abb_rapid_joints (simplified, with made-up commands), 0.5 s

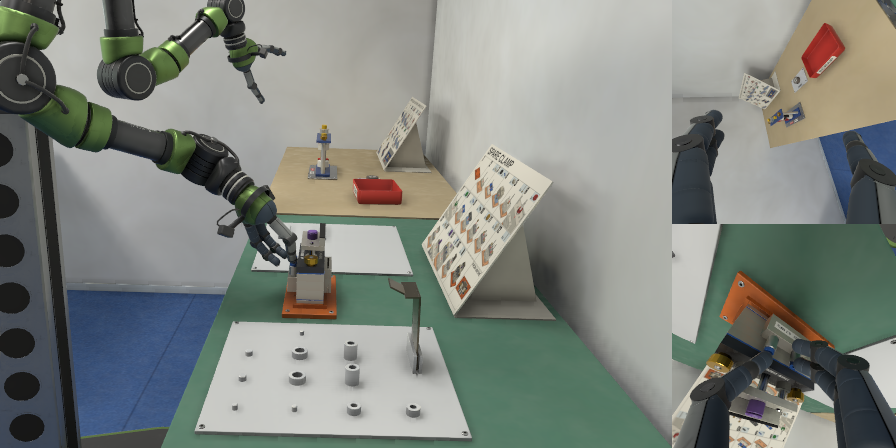R joints -25 -27 98 -65 -57 -54, 376 -200 890, 50 4 -87, -46 86 -22, 22, tips 0 -21 145, 12 17 147, -12 17 147. L joints 35 -4 130 0 -106 0, 465 491 1190, 71 50 -49, -40 -28 -87, 126, tips 0 75 145, 12 -74 147, -12 -74 147. Torso joints 826. Base. Camera 160 -1295 1282, 27 92 -28, 96 -27 4
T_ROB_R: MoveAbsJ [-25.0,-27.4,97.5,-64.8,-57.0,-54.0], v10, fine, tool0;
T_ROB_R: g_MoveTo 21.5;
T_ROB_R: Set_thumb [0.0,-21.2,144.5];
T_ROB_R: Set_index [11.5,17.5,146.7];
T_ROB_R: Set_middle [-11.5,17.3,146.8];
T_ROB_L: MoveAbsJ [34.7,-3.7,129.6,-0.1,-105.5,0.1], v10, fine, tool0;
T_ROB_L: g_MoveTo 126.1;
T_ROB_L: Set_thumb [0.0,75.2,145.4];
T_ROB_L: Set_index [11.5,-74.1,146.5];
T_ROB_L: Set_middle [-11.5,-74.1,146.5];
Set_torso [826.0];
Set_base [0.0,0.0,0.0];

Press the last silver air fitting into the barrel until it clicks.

T_ROB_R: MoveAbsJ [-23.6,-27.7,98.9,-62.2,-56.2,-56.9], v30, fine, tool0;
T_ROB_R: g_MoveTo 5.4;
T_ROB_R: Set_thumb [0.0,-13.8,145.8];
T_ROB_R: Set_index [11.5,18.2,146.8];
T_ROB_R: Set_middle [-11.5,17.0,146.8];
T_ROB_L: MoveAbsJ [34.6,-3.5,129.7,-0.2,-105.9,0.2], v10, fine, tool0;
Set_torso [824.3];
Set_base [0.2,0.0,0.0];
